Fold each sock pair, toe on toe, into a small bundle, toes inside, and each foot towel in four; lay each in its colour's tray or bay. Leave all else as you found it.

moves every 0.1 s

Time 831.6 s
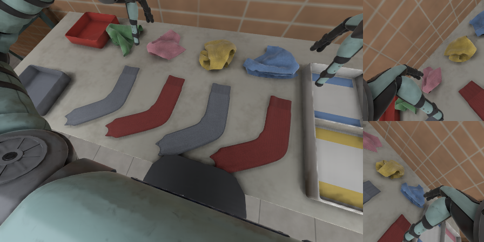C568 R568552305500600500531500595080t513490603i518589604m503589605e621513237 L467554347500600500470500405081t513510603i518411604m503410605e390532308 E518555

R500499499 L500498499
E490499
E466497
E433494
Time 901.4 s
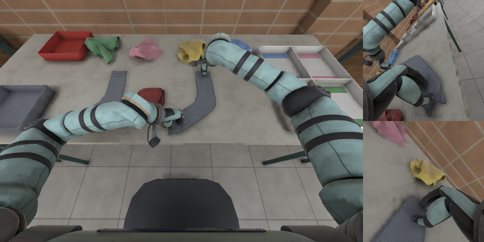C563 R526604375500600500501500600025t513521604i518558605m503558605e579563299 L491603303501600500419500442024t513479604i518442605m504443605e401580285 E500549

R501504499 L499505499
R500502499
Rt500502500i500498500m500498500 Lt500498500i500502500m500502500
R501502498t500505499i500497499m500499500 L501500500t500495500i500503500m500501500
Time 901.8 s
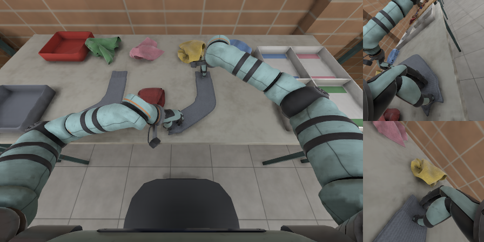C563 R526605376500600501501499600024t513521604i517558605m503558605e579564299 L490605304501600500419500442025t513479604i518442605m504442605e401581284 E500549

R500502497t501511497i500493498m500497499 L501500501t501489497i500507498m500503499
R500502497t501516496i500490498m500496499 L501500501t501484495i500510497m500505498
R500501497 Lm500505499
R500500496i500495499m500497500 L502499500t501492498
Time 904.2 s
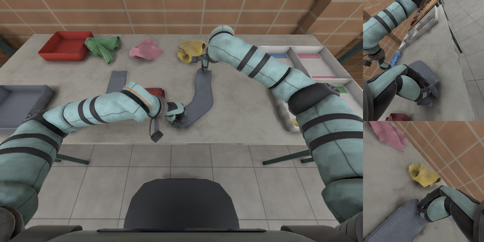C563 R526597372500600500501500600000t513536603i518547605m503546604e581560298 L493597305501600500419500442000t513465603i517452605m503454604e404575290 E500549

R501468495 L502469497
R503465493 L504464496
R505465493 L504464495e507474514
R504466494 L503465494e506474512
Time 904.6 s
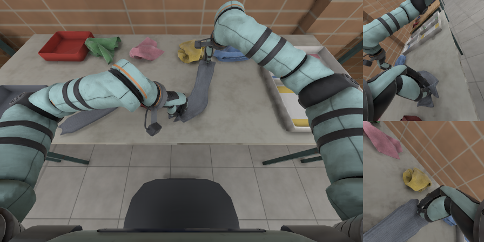C563 R527583370500600500501500600000t513536603i518547605m503546603e584554299 L494583304501600500419500442000t513464603i518452605m503454604e406564296 E500549

R502467494 L502465494e505472511
R501467495 L501466494
R502467495 L501468493
R503467495 L501469493
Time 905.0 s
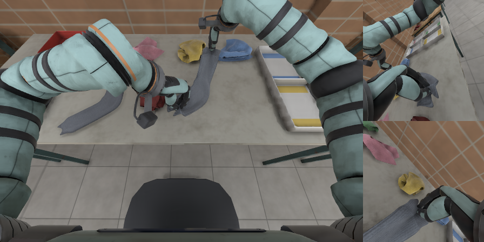C563 R528567367500600500501500600000t513536603i518547605m503546603e585546300 L495567301501600500419500442000t513464603i518452605m503454604e407550300 E500549

R503471495 L502473495
R502483497 L502484497
hold
hold
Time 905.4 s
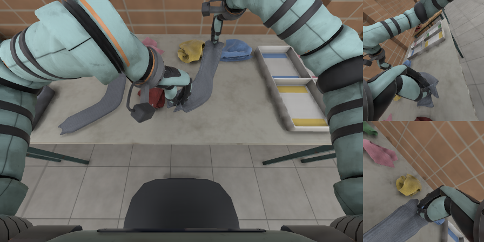C563 R528561367500600500501500600000t513536603i518547605m503546603e585542300 L495561300500600500419500442000t513464603i518452605m503454604e408543301 E500549

hold
B500501500
B500508500
L499498498 B500519500
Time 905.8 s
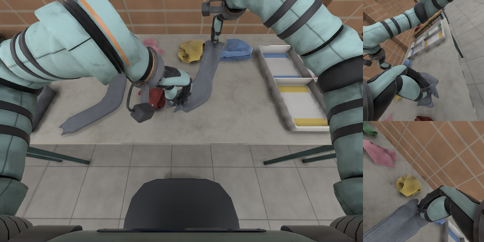C563 R528562367499600500501500600000t513536603i518547605m503546603e584542300 L495561300500600500419500442000t513464603i518452605m503454604e408543301 E500549

B500531500
B500542500
B500551500
B500557500
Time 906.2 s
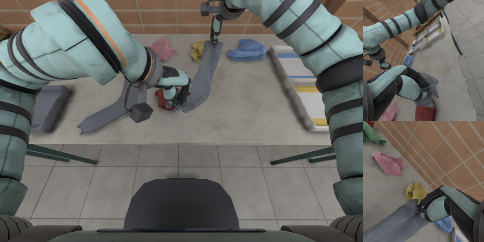C563 R528561367500600500501500600000t513536603i518547605m503546603e587542300 L495561300501600500419500442000t513464603i518452605m503454604e411543301 E500549

B500561500
B500561500
B500560499
B500556500
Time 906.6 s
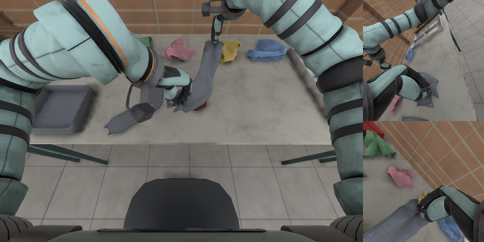C563 R528561367500600500501500600000t513536603i518547605m503546603e585542300 L495561300501600500419500442000t513464603i518452605m503454604e409542301 E500549

B500549500
B500541500
B500529500
B500517500
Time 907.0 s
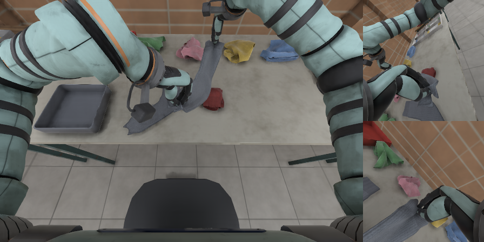C563 R529561367500600500501500600000t513536603i518547605m503546603e588542300 L496561300501600500419501442000t513464603i518452605m503454604e411542301 E500549

hold
hold
hold
hold
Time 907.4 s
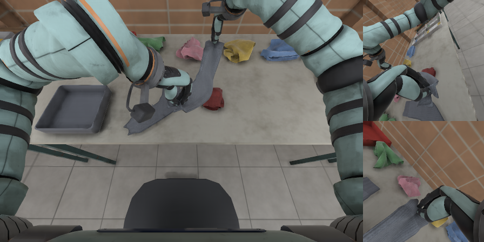C563 R528562367500600500501500600000t513536603i518547605m503546603e584542300 L495561300500600500419500442000t513464603i518452605m503454604e408542301 E500549

hold
hold
hold
hold
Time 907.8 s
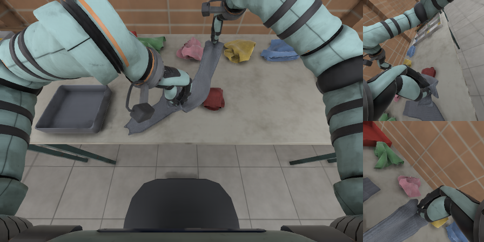C563 R528561367500600500501500600000t513536603i518547605m503546603e585542300 L495561300501600500419500442000t513464603i518452605m503454604e408542301 E500549

hold
hold
hold
hold
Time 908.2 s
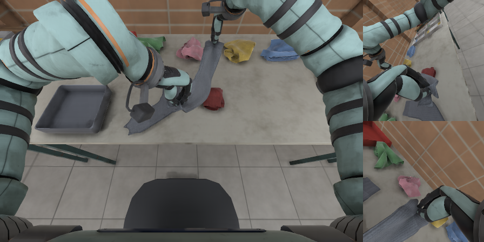C563 R528561367500600500501500600000t513536603i518547605m503546603e585542300 L495561300501600500419500442000t513464603i518452605m503454604e408542301 E500549

hold
hold
hold
hold
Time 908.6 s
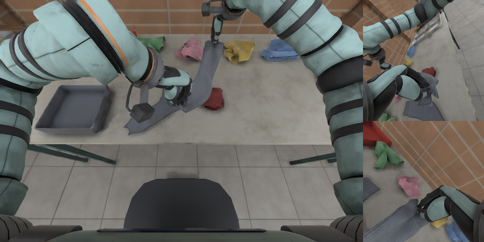C563 R528561367500600500501500600000t513536603i518547605m503546603e585542300 L495561300501600500419500442000t513464603i518452605m503454604e408542301 E500549

R483505497 L485505499
R465512497 L469512499
R457514498 L460515499
R458514498 L458515499e460522469
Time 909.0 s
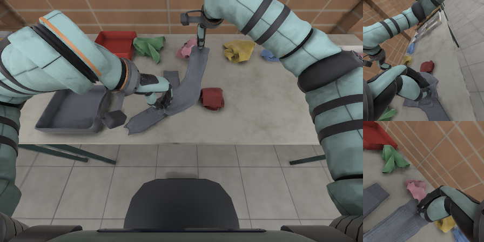C563 R514567367500600500501500600000t513536603i518547605m503546603e576543303 L482567300501600500419501442000t513464603i518452605m503454604e396548294 E500549

R459514497 L460514499e463520466
R462514497 L465513499e467516465
R472516499 L475516501
R482517500 L484519502
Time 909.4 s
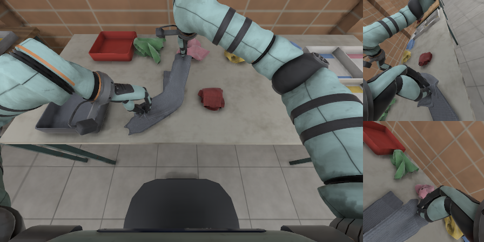C563 R500575367500600500501500600000t513536603i518547605m503546603e563546306 L468575301501600500418501442000t513464603i518452605m503454604e382556280 E500549

R487519502 L488519503
R488518504 L489518504
R488518504 L488519504
R488518504 L488519502
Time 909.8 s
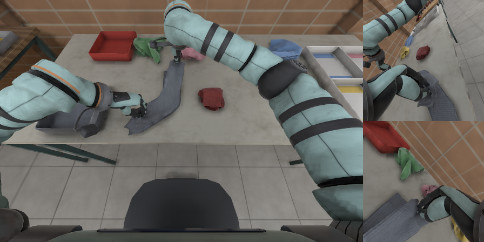C563 R494583369500600500501500600000t513536603i518547605m503546604e557550305 L463583303501600500419500442000t513464603i518452605m503454604e377562271 E500549

R490517503 L489517501e496517484
R491516502 L491515501
R491515502 L492514502
R492514501 L492515502
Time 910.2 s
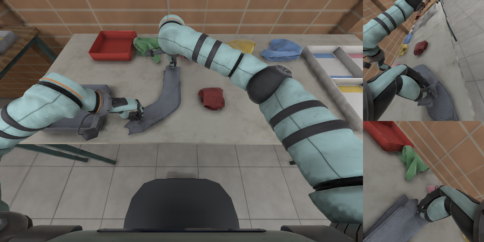C563 R489591371500600500501500600000t513537603i518547605m503546604e551553305 L458591304501600499419500442000t513464603i518453605m503454604e375568264 E500549

R492514500 L491515502
R493514501 L492514501
R496511501 L494512501
R498508500 L497509501
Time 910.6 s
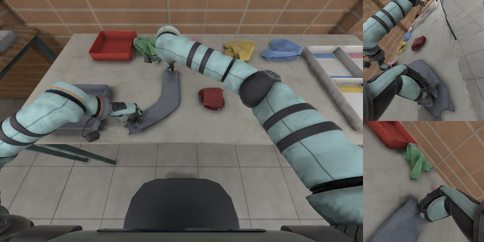C563 R486598372500600500501500600000t513537603i518547605m503546604e547556304 L455598305501600500419500442000t513464603i518453605m503454604e374572258 E500549

R499508499 L498507500
R498508499 L498507499
R497507499 L497508500
R497506500 L497507500
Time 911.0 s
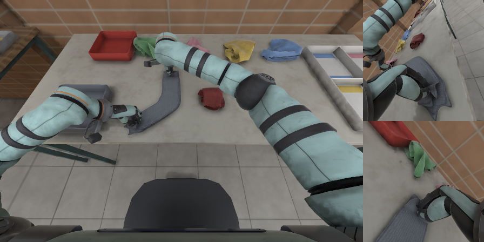C563 R484602372500600500501500600000t513537603i518547605m503546604e545558303 L453602306501600500419500442000t513464603i518453605m503454604e374574256 E500549

R499503500 L499504500
hold
L502498499
hold
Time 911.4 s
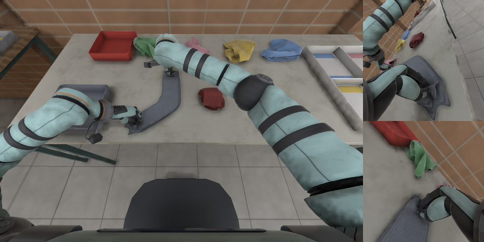C563 R484603372500600500501500600000t513537603i518547605m503546604e544558303 L453603306501600500419500442000t513464603i518453605m503454604e374575255 E500549

hold
hold
hold
R502498498
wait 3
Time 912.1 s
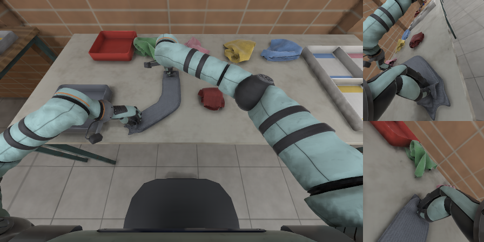C563 R484603372500600500501500600000t513537603i518547605m503546604e544558303 L453603306501600500419500442000t513464603i518453605m503454604e374575255 E500549

R503498499 L503499497e503505500
R504498499 L504499495m501503499
R503498500t501506498i499493498m500499500 L501498494t501493497i499507497m501502499
R502498503t500498500i500499499m500503501 L498498495t500501500i500501499m500498500
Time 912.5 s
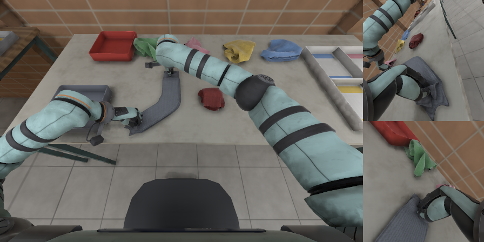C563 R485603372500600500501500600000t513536603i518547605m503546604e545558303 L454603305501600500419500442000t513465603i518453605m504454604e374576254 E500549

R501498504t500491501i500505500m500506501 L496498496t499508501i500496500m500494501
R501498503t500492501i500504500m500505501 L496498496t499508502
R501498503t500488502i500509501m500508501 L497498496t500512502i500492501m500492501
R500498503t500494501i500504501m500504501 L498499496t500505501i500497501m500497500
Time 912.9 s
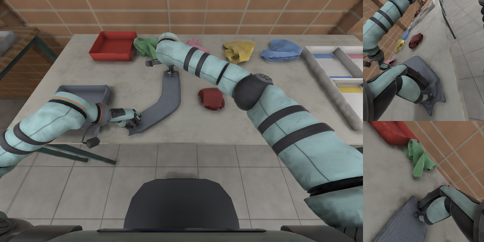C563 R485603375500600500501500600011t513528604i518552605m503552605e543557303 L452603303501600500419500442012t512473605i518448605m504448605e373575252 E500549

R500498503t500492500i500507500m500507500 L498499496t500508500i500493500m500493500
R501497504t500495500 L497499496
R501497504 L496499496m500496500
R502499504 L496499495
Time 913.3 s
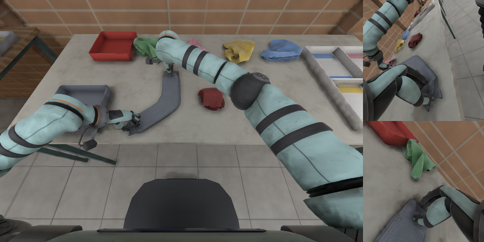C563 R485603377500600500501500600025t512521604i518558605m503558605e541556303 L450603302501600500419500442026t512480605i518442605m504441605e371574249 E500549

R502500505 L496499495
R501499505 L496499495
R501498505 L495499495
R501498505 L495499495
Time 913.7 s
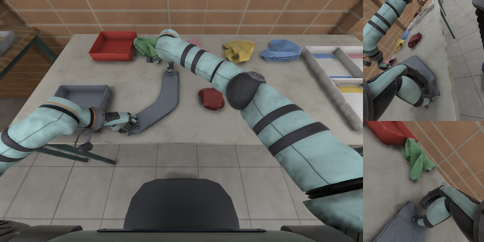C563 R485603380500600500501500600026t512520604i518559605m503559605e537555302 L448603300501600500419500442027t512480604i518441605m504441605e370572246 E500549

R501498504 L496499495
R501497503 L496497495
R502491502 L497490497
R502484500 L498485499
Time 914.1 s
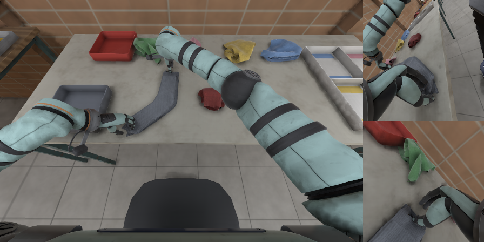C563 R485602382500600500501500600026t512520604i518559605m503559605e534553302 L446602299501600500419500442027t512480604i518441605m504441605e368570244 E500549

R501481498 L500482500e498491506
R501482498 L501483500
R501488498 L501489500
hold
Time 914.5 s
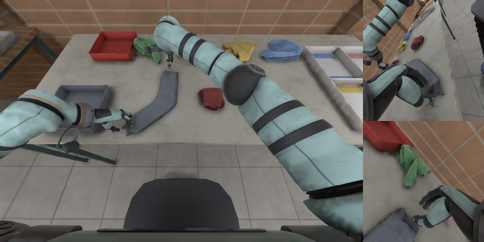C563 R485595383500600500501500600026t512520604i518559605m503559605e535550302 L445596299501600500419500442027t512480604i518441605m504441605e367565246 E500549

L501498499
hold
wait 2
R502498497
hold
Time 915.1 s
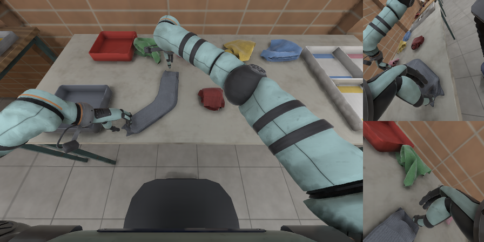C563 R485595382500600500501500600026t512520604i518559605m503559605e535551303 L445596299501600500419500442027t512480604i518441605m504441605e367565246 E500549

hold
hold
R514489491
R527479484e546502510
R532477483
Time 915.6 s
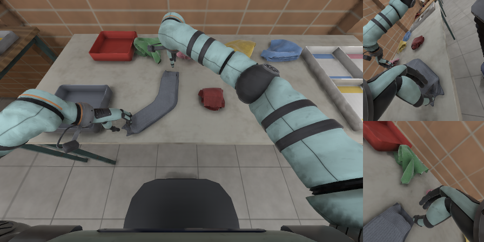C563 R491591379500600501501499600026t512520604i518559605m503559605e546551305 L446596299501600500419500442027t512480604i518441605m504441605e367565246 E500549

R531477484
R528477486
R528477486t500497500i500503500m500503500
R536484481t500494500i500506500m500506500
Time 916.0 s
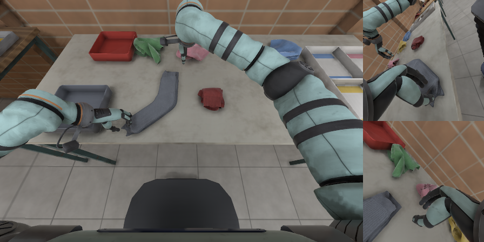C563 R503582373500600501501499600027t512519604i518559605m503559605e563551305 L445596299501600500419500442027t512480604i518441605m504441605e367565246 E500549

R543490477t500497500i500502500m500503500
R546493476t500494500i500506500m500506500
R546493476t500498500i500502500m500502500
R546494477t500493500i500507500m500507500
